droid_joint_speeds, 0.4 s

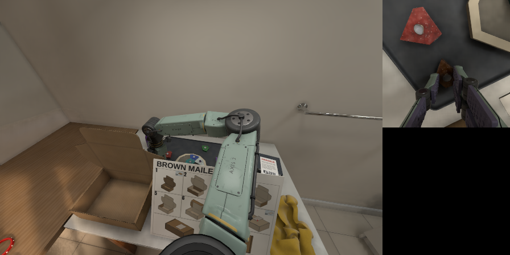R joints 24 105 -103 107 -78 73 115, 659 222 780, 0 0 -100, -59 -80 0, 22. Torso joints 618. Base. Camera 242 9 1361, 79 8 -61, 11 -99 0

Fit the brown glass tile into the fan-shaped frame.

[-0.01, -0.02, -0.03, -0.01, -0.03, -0.02, 0.00, 0.81, 0.000, 0.000, 0.000, 0.000]
